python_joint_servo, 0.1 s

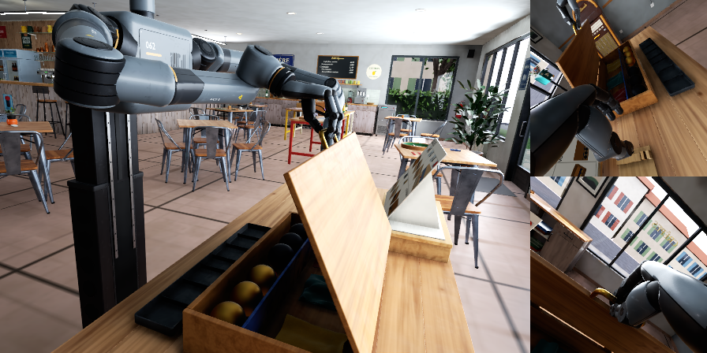R joints 55 54 -64 122 11 -78 84, 613 -72 406, 41 -1 -91, 91 -1 41, 0, tips 17 37 123, 24 48 124, 6 48 122, -13 48 121. L joints 40 87 -51 91 128 -63 -75, 518 394 271, -1 0 -100, -24 97 0, 50, tips 17 -14 124, 27 -80 125, 6 -80 125, -16 -80 121. Torso joints 811. Base. Camera 750 -802 495, -35 90 -26, 93 37 6
right.servo_j([0.956, 0.941, -1.124, 2.126, 0.192, -1.365, 1.462])
right.gripper.move(0.000)
right.move_thumb(0.017, 0.037, 0.123)
right.move_index(0.024, 0.048, 0.124)
right.move_middle(0.006, 0.048, 0.122)
right.move_ring(-0.013, 0.048, 0.121)
left.servo_j([0.693, 1.523, -0.887, 1.595, 2.230, -1.104, -1.310])
left.gripper.move(0.050)
left.move_thumb(0.017, -0.014, 0.124)
left.move_index(0.027, -0.080, 0.125)
left.move_middle(0.006, -0.080, 0.125)
left.move_ring(-0.016, -0.080, 0.121)
torso.move(0.811)
base.move(0.000, 0.000, 0.000)

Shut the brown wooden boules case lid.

right.servo_j([0.908, 0.965, -1.139, 2.206, 0.147, -1.406, 1.490])
right.move_thumb(0.019, 0.053, 0.116)
right.move_index(0.023, 0.040, 0.121)
right.move_middle(0.006, 0.047, 0.122)
right.move_ring(-0.013, 0.043, 0.118)
left.servo_j([0.689, 1.533, -0.885, 1.609, 2.233, -1.097, -1.308])
left.move_thumb(0.017, -0.013, 0.124)
left.move_index(0.027, -0.081, 0.125)
left.move_middle(0.006, -0.079, 0.125)
